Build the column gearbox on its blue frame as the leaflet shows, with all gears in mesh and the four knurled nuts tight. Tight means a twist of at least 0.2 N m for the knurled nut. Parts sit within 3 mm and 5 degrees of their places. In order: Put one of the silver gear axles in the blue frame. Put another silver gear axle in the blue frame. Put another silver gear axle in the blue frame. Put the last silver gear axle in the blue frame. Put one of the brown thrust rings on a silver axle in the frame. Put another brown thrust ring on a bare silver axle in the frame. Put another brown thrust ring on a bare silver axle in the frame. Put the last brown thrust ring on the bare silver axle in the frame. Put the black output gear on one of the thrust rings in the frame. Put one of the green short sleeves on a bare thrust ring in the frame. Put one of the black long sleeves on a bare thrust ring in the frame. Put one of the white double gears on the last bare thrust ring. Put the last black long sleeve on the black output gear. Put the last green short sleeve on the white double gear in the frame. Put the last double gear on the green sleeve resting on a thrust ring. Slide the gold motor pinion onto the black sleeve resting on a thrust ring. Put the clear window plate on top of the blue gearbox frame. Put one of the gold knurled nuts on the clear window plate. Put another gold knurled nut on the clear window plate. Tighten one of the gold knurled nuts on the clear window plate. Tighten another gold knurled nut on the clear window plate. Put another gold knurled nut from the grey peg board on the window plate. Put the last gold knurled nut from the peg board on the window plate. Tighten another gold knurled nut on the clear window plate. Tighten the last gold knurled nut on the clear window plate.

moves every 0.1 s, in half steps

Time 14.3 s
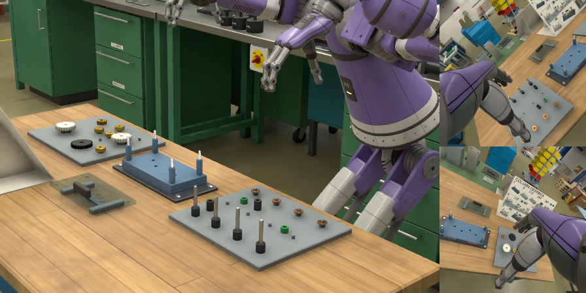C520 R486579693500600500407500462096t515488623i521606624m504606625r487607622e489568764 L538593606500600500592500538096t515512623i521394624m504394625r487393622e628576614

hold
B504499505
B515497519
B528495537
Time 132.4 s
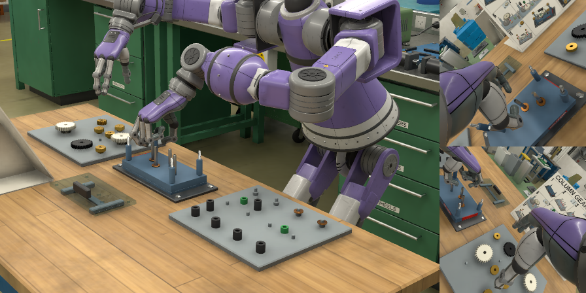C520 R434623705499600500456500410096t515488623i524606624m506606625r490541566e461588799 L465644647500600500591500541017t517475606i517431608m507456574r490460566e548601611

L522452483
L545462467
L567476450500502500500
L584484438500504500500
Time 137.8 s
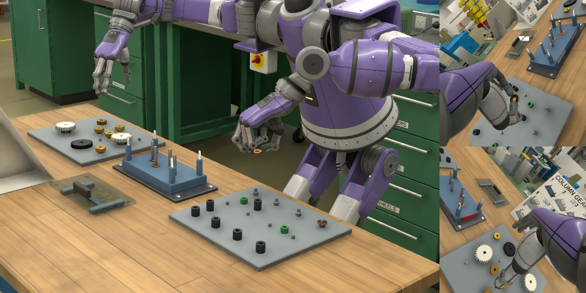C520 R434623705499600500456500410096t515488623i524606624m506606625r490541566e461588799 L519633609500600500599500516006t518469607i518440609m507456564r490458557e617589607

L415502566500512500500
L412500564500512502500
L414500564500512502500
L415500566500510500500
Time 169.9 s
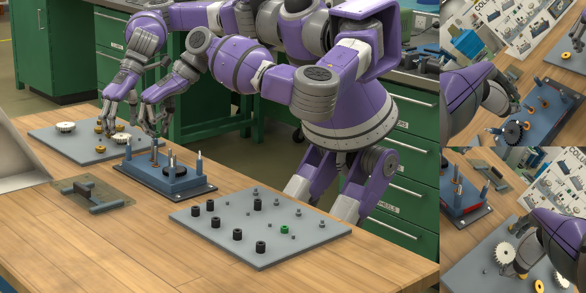C520 R438648698499600499441499419067t515505624i524587625m506587626r490541566e458595794 L465635648498600499594502533007t515465625i524445625m506441626r490456556e549600611

L493514507
hold
hold
L500502500
L498508500
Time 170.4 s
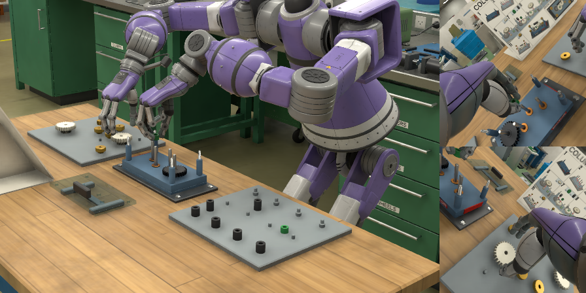C520 R439648698499600499441499419067t515505624i524587625m506587626r490541566e458595794 L465636649497600499594503533007t515465625i524445625m506441626r490456556e548602611

L498516502
L498522504e500506502
L500526502t501490497e502506502
L500526500
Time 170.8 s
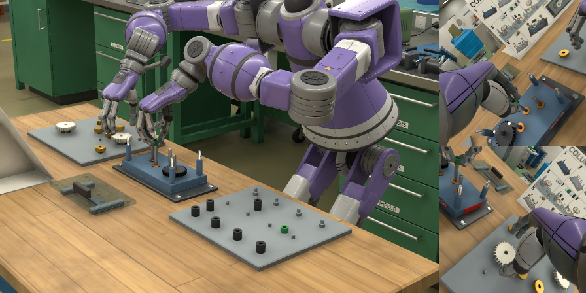C520 R438648698499600499441499419067t515505624i524587625m506587626r490541566e458595794 L465639649497600499594503533007t515465625i524445625m506441626r490456556e548603612

L500528498
L500528498
L500528500
L500526500
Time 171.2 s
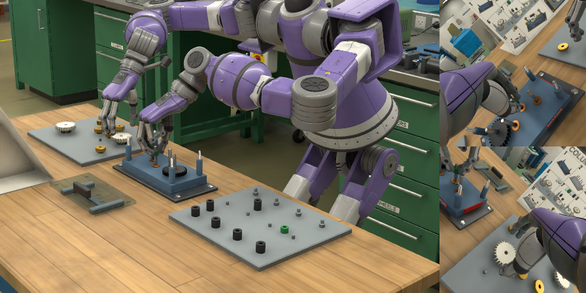C520 R439648698499600499441499419067t515505624i524587625m506587626r490541566e458595794 L465646649497600499594503533007t515465625i524445625m506441626r490456556e549607612

L500526500
L500524498
L500518500
L500510500
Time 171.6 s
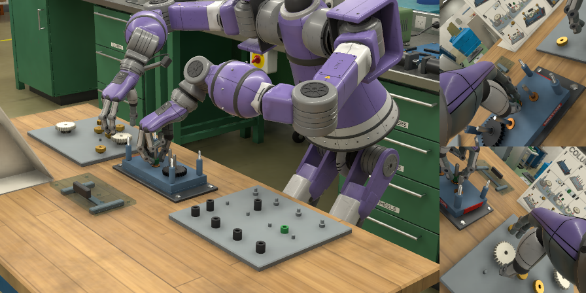C520 R439648698499600499441499419067t515505624i524587625m506587626r490541566e458595794 L465651649497600499594503533007t515465625i524445625m506441626r490456556e550609612

hold
L500502500
hold
hold
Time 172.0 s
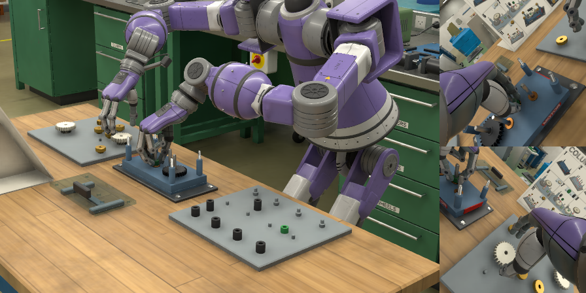C520 R439648698499600499441499419067t515505624i524587625m506587626r490541566e458595794 L465652649497600499594503533007t515465625i524445625m506441626r490456556e550610613

L500498500t501493498i499502500m500504498
Lt500498499i500501500m500501499
L500498500t500501500i500499500m500499500
L500498500t500501500m500499500
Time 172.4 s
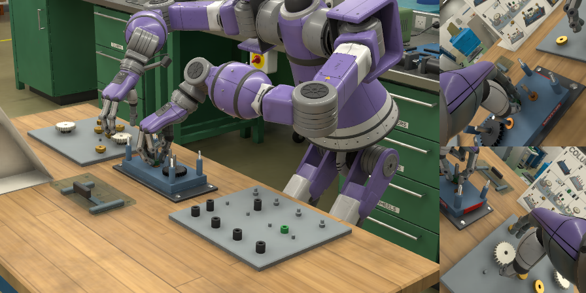C520 R439648698499600499441499419067t515505624i524587625m506587626r490541566e458595794 L465651649497600499594503533009t515466625i524444626m506440626r490456556e550610612

Lt500502500i500498500m500498500
Lt500502500i500497500m500498500
Lt500505500i500493500m500494500r500501501
Lt500509500i500488500m500490500r500502505
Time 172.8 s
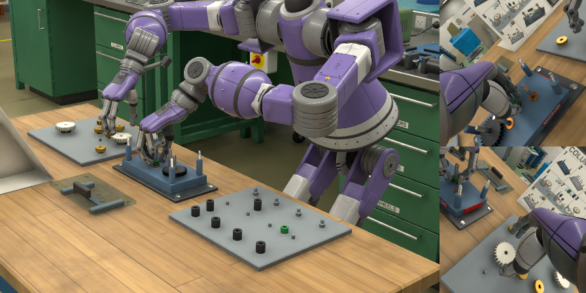C520 R439648698499600499441499419067t515505624i524587625m506587626r490541566e458595794 L465651649497600499594503533015t515469625i524441625m506437626r490457556e550609612

Lm500492500r500501505
Lr500501505
Lr500501505
L500498500
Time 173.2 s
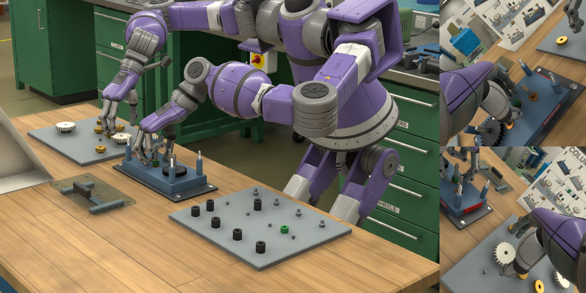C520 R439648698499600499441499419067t515505624i524587625m506587626r490541566e458595794 L465651649497600499594503533031t515476625i524431625m506430626r490459562e550609612

L500490500r500501504
L500476500
L500456500
L500440500e491462493
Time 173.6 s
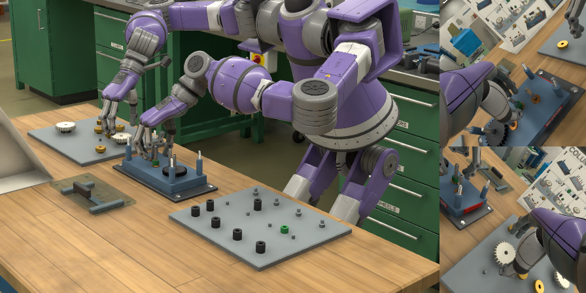C520 R439648698499600499441499419067t515505624i524587625m506587626r490541566e458595794 L465648649497600499594503533032t515477625i524431625m506429626r490460566e550607612

L503442494500502500500
L510454485
L524466463500508500500
L538474440500516500500
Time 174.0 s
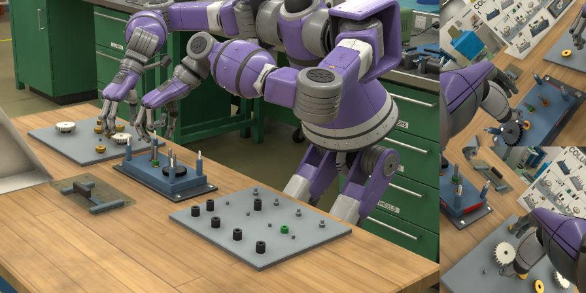C520 R438648698499600499441499419067t515505624i524587625m506587626r490541566e458595794 L467636645497600499595503531032t515477625i524431625m506429626r490460566e552601609

L550482420500522500500
L555490413500528500500
L555496413500532500500e598486477
L555498412500536500500
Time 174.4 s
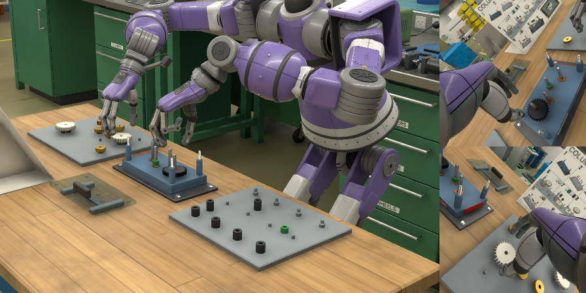C520 R439648698499600499441499419067t515505624i524587625m506587626r490541566e458595794 L478633628497600499599503511032t515477625i524431625m506429626r490460566e572599602

L556502409500536500500
L558510409500536498500
L555520413500536500500
L550534420500534500500
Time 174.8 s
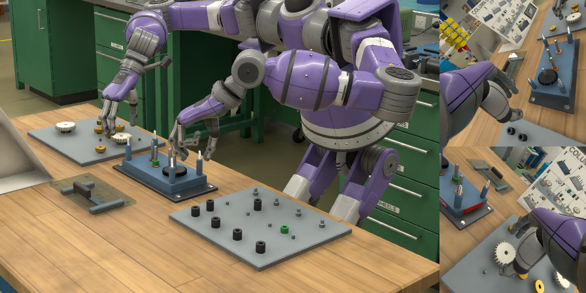C520 R439648698499600499441499419067t515505624i524587625m506587626r490541566e458595794 L489634611497600500599503488032t515477625i524431625m506429626r490460566e588598601

L541548435500530500500
L527556455500524500500
L515552474500518498500
L505536491498510498500
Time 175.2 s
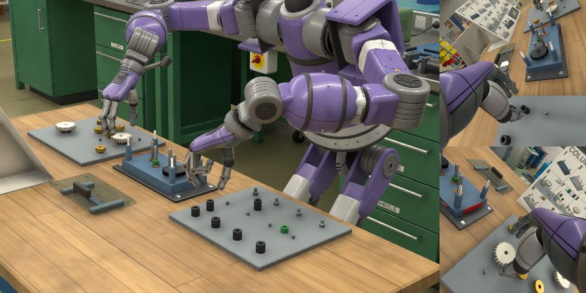C520 R439648698499600499441499419067t515505624i524587625m506587626r490541566e458595794 L497646598497600502594503467032t515477625i524431625m506429626r490460566e592602602

L502520500
L500506500500502500500
hold
L500500500500500500500
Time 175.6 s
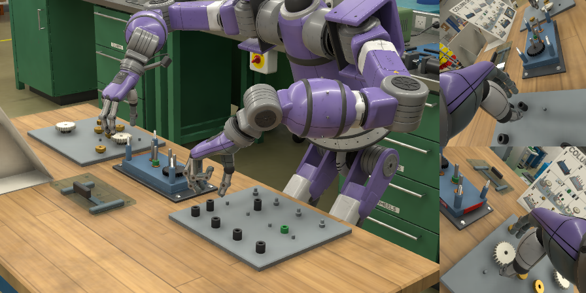C520 R439648698499600499441499419067t515505624i524587625m506587626r490541566e458595794 L497648598497600501593503464032t515477625i524431625m506429626r490460566e591603603

hold
L500504502
L500512502
L500522502
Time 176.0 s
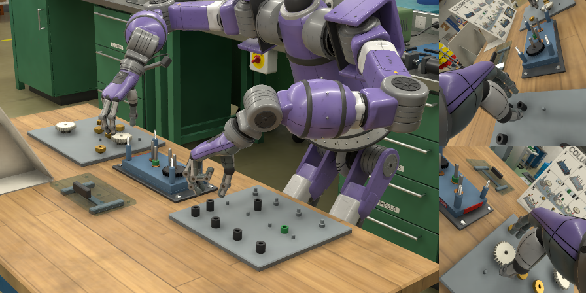C520 R439648698499600499441499419067t515505624i524587625m506587626r490541566e458595794 L497649598497600501593503465032t515477625i524431625m506429626r490460566e592603603

L500528500t500496500i499503500m500503500e500502500
L500526500t500494500i499505500m500506500
L500516500t500494500i500505500
L500510502t500494500i500505500m500506500
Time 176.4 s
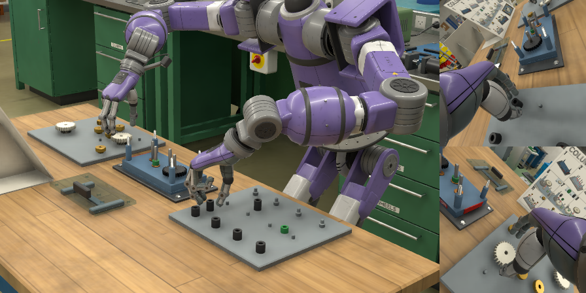C520 R439648698499600499441499419067t515505624i524587625m506587626r490541566e458595794 L497654598497600501594503465023t515472625i523435625m506434626r490460566e592604603

Lt500495500i500505500m500506500
Lt500495500i500505500m500506500
Lt500495500i500505500m500506500
Lt500495500i500506500m500506500
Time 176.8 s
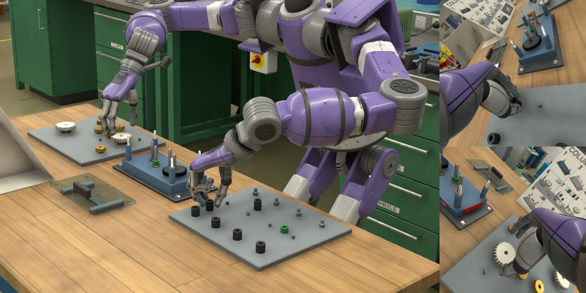C520 R439648698499600499441499419067t515505624i524587625m506587626r490541566e458595794 L497655599497600501594503465012t515467625i524440626m506440626r490460566e592604603

Lt500499500i500506500m500501499
Lt500496498i500502499m500503498
L502500498t500491497i499502498m500504497r500500499
Lr500500497
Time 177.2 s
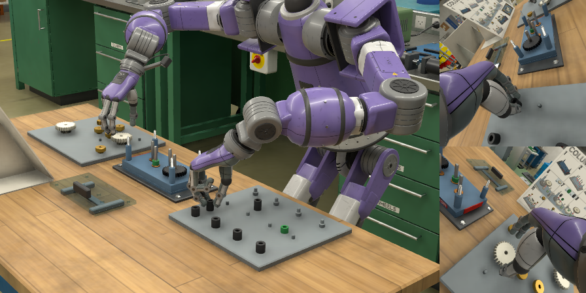C520 R439648698499600499441499419067t515505624i524587625m506587626r490541566e458595794 L497655598497600501593503465009t515466625i524442625m506442625r490460566e592604603

Lm500504499
L500502498i499503499r500500497
Lr500500497
L500500500
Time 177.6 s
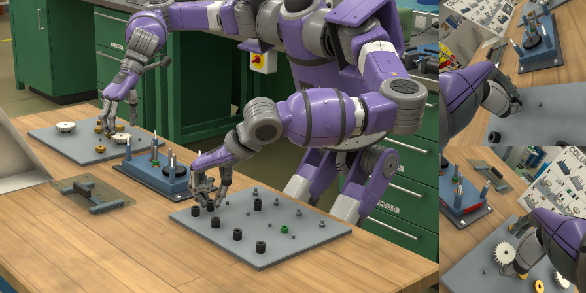C520 R439648698499600499441499419067t515505624i524587625m506587626r490541566e458595794 L497655598497600501594503465009t515465625i524442625m506442626r490460562e592605603

Li500504499r500500497
hold
L500498500t501492498m500505498r500499498
L500490500i499504499r500499498
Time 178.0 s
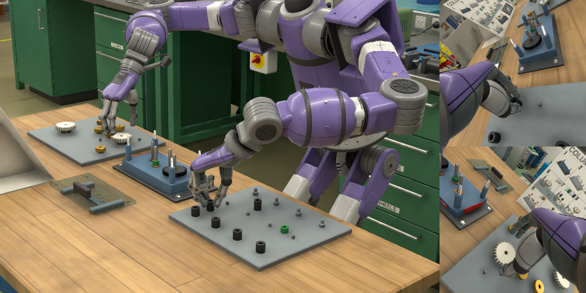C520 R439648698499600499441499419067t515505624i524587625m506587626r490541566e458595794 L497655598497600501594503465009t515465625i524442625m506442626r490459559e592604603

L500480500t501491498
L500464500r500499499
L498448504r500499499
L491430513500502500500t500491497
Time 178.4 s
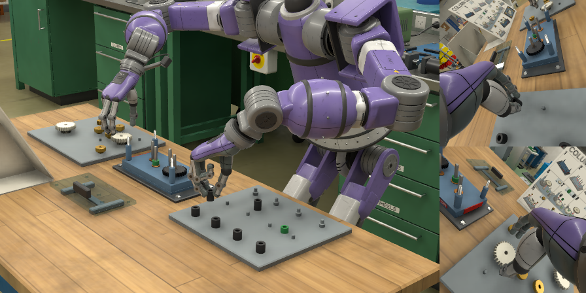C520 R439648698499600499441499419067t515505624i524587625m506587626r490541566e458595794 L497649598497600501594503465008t516465625i524442626m506442626r490458558e592602602

L485420526
L473426547500504500500i499505498
L461438567500506500500r500499499
L452458580500506498500t501491497e451484497
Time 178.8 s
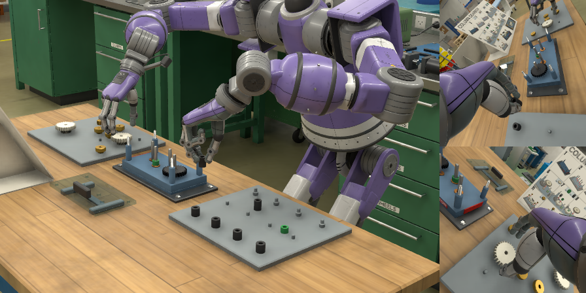C520 R439648698499600499441499419067t515505624i524587625m506587626r490541566e458595794 L492632608497600501592503462008t515465625i524442625m506442626r490457557e586598601

L449476588500508498500e444486500
L446488592500508500500e438494503
L444496595500510502500
L446500592500510502500
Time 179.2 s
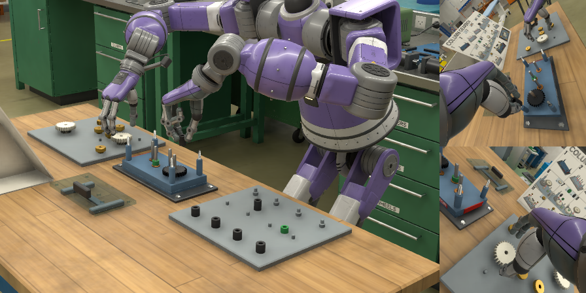C520 R439648698499600499441499419067t515505624i524587625m506587626r490541566e458595794 L480629627498600501590502456008t516465624i524442625m506442626r490457556e573597602

L444500595500508500500
L444504597502508500500
L448508590500508500500e430498524
L454512577500506502500
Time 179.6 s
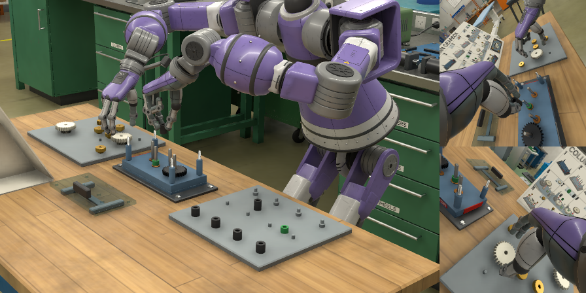C520 R438648698499600499441499419067t515505624i524587625m506587626r490541566e458595794 L470629645498600501587502452008t516465624i524442625m506442626r490457556e556597607

L463516564500504502500
L477520543
L488518521500502500500
hold
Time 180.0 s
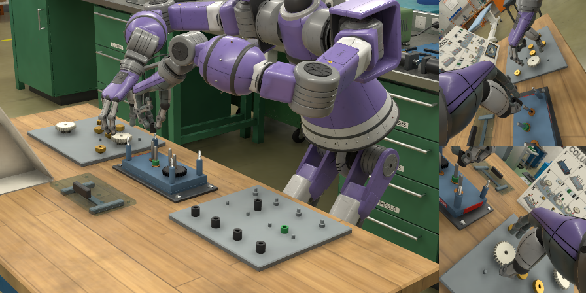C520 R438648698499600499441499419067t515505624i524587625m506587626r490541566e458595794 L463633658498600501586502449008t516465624i524442625m506442626r490457556e548599611

L500504500
L500500500
hold
hold
hold
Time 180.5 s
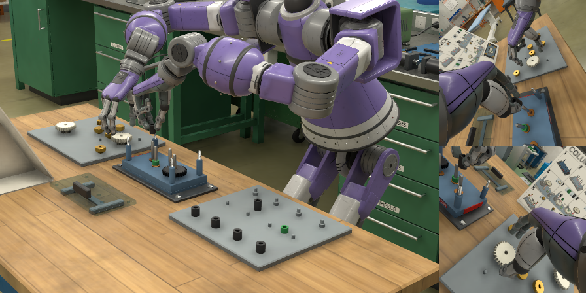C520 R439648698499600499441499419067t515505624i524587625m506587626r490541566e458595794 L462633658498600501586503449008t516465624i524442625m506442626r490457556e548599611

L500504498
L500508498
L500516498
L500522498
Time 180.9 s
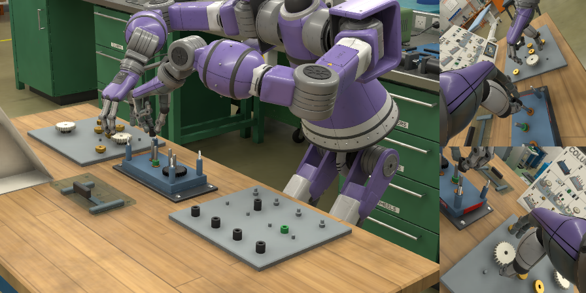C520 R439648698499600499441499419067t515505624i524587625m506587626r490541566e458595794 L462635657498600501586503449008t516465624i524442625m506442626r490457556e549600611

L500528500
L500528500
L500528500
L500528500
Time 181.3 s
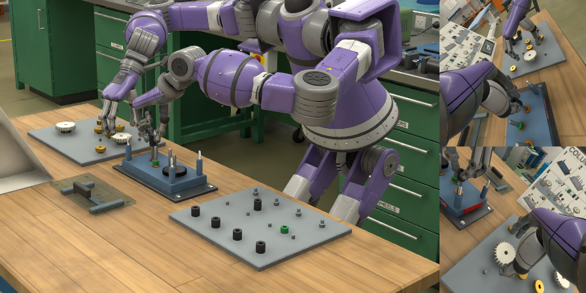C520 R439648698499600499441499419067t515505624i524587625m506587626r490541566e458595794 L462642657498600501586503449008t516465624i524442625m506442626r490457556e549603611

L500528500
L500526500
L500526500
L500524500
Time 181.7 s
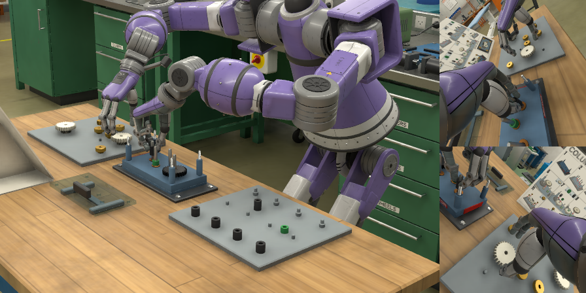C520 R439648698499600499441499419067t515505624i524587625m506587626r490541566e458595794 L462647657498600501586503449008t516465624i524442625m506442626r490457556e550606611

L500518500
L500512500
hold
hold
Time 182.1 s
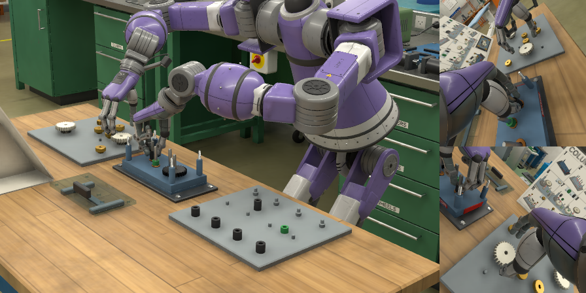C520 R439648698499600499441499419067t515505624i524587625m506587626r490541566e458595794 L462650657498600501586503449008t516465624i524442625m506442626r490457556e550608612

hold
Lt501495499i499503499m500503499
L500498500t500499500i500501500m500501500
Lt500501500i500499500m500499500
L500498500t500501500i500498500m500498500
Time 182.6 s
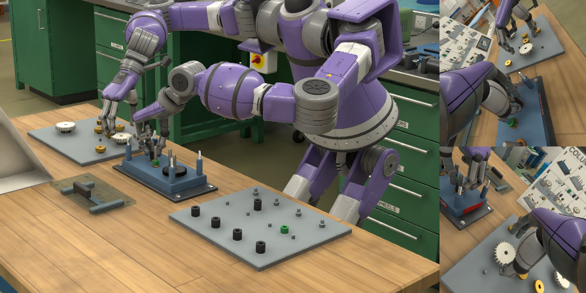C520 R439648698499600499441499419067t515505624i524587625m506587626r490541566e458595794 L462649657498600501586503449011t516466625i524441625m506441626r490457556e550607612

L500498500t500502500i500497500m500497500
Lt500503500i500497500m500497500
Lt500508499i500492500m500491499r500502503
Lt500509500i500492500m500490499r500501505
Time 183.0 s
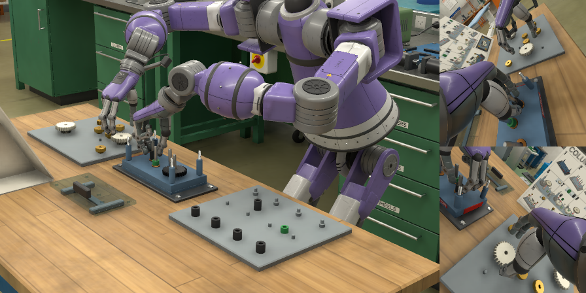C520 R439648698499600499441499419067t515505624i524587625m506587626r490541566e458595794 L462649657498600501586503449021t516471624i524435625m506435626r490458558e550607612

Lm500492499r500501505
Li499497500r500501506
hold
R500502500 L500496500r500501504
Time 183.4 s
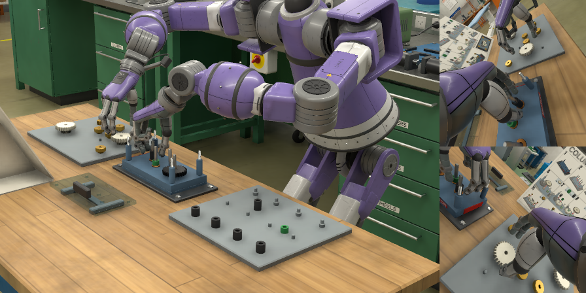C520 R439648698499600499441499419067t515505624i524587625m506587626r490541566e458595794 L462649657498600501586503449032t515477625i524431625m506430625r490459564e550607612

R500508500 L500486500r500501502e500486496
R500514500 L500470500
R500524500 L500452500
R500530500t500504500i500496500m500496500 L502442500
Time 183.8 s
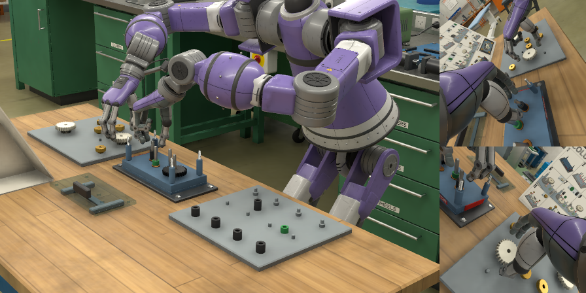C520 R439652698499600499441499419067t515505624i524587625m506587626r490541566e458596794 L462641657498600501586503449032t515477625i523431625m506430625r490460566e549604611

R500526500t500505500i500495500m500495500 L504450498
R500516500m500495500 L513464487500498500500
Rt500505500i500495500m500495500 L531478468502496500500
R500502500t500504500i500495500m500495500 L551486450502494500500
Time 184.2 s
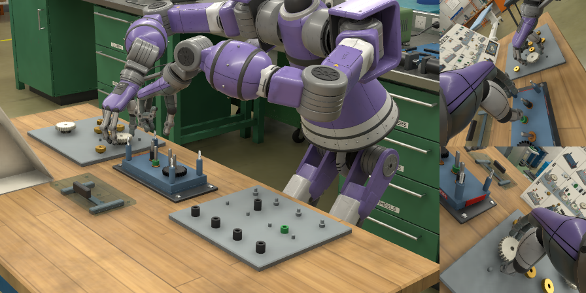C520 R438655698499600499441499419055t515511624i524581626m506581626r490541566e458597794 L467634653497600502587503451032t515477625i523431625m506429625r490460566e553600609

Rt500504500i500495500m500495500 L567492434500492500500e581492469
Rt500504500i500495500m500495500 L575494429500490500500e593488470
Rt500499500i500495500m500500499 L575496427500488500500
Rt500502500i500499500m500499499 L576500425500484498500
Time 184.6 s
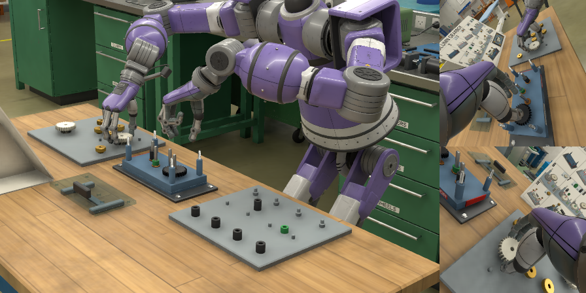C520 R438655698499600499441499419052t515511624i524577626m506579625r490541566e458597794 L483633638497600501591504458032t515477625i523431625m506429625r490460566e572598603

Rt501508500i499498500m500496499r500500499 L576500423500482498500
Rt501515499i499496499m500493499r500500497 L578502425502480498500
Rt501516498i499494499m500493499 L578500425502480500500
Rt501516498i499492499m500492499r500500497 L574500425500480500500
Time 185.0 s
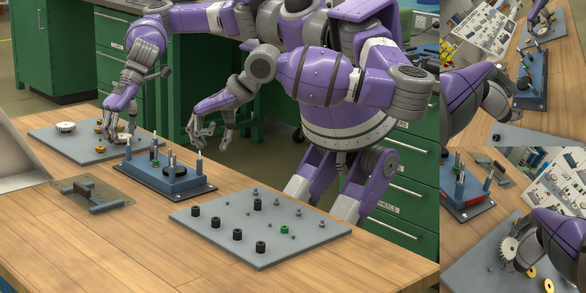C520 R438655698499600499441499419049t515514625i524577625m506578625r490541563e458597794 L499633621496600501596504472032t515477625i523431625m506429625r490460566e594597602

Rm500491498r500500497 L574504425500480498500
L576512425500482498500e585476519
Rr500500497 L573522430500484500500
L565536434500486500500
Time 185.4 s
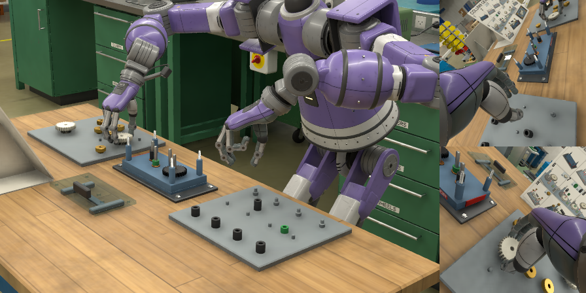C520 R438655698499600499441499419049t515514625i524577626m506577625r490541560e458597794 L514636608497600501599504483032t515477625i523431625m506429625r490460566e612593606

Rr500501497 L553552448500490498500
L535556466500492498500
L518548482
Rt500515498r500501498 L506532495500498500500
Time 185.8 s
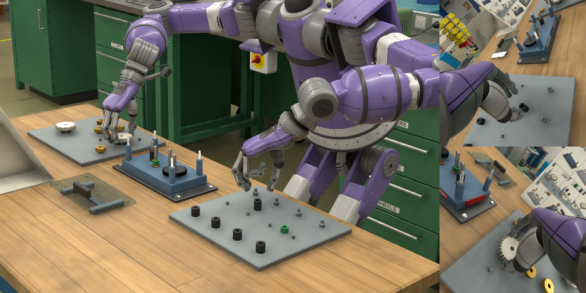C520 R438655698499600499441499419049t515514625i524577626m506577625r490542557e458597794 L522646599497600501599503489032t515477625i523431625m506429625r490460566e619593609

hold
hold
hold
R500490500
R500476500
